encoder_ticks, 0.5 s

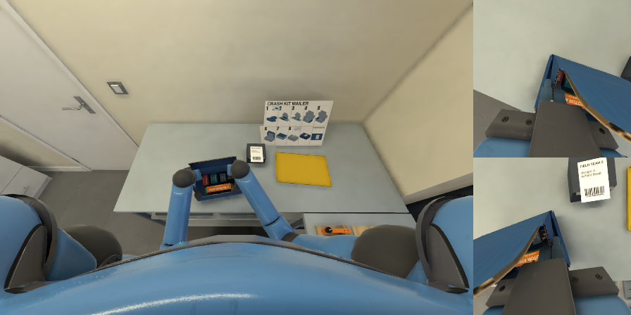R joints -34 2 107 -12 -84 31, 483 1 168, 46 6 -88, 4 -100 -5, 6. L joints -4 -14 123 -8 -82 22, 445 217 168, 47 10 -88, 30 -95 5, 6. Torso joints 843. Base. Head 0 58. Camera 100 0 904, 53 0 -85, 0 -100 0
1659,2070,3269,1910,1092,2405,6,1999,1891,3447,1961,1117,2296,6,843,0,0,2048,2048,2708

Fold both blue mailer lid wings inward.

1607,1964,3278,1807,1302,2502,6,1959,1775,3427,1886,1381,2377,4,843,0,0,2048,2048,2708
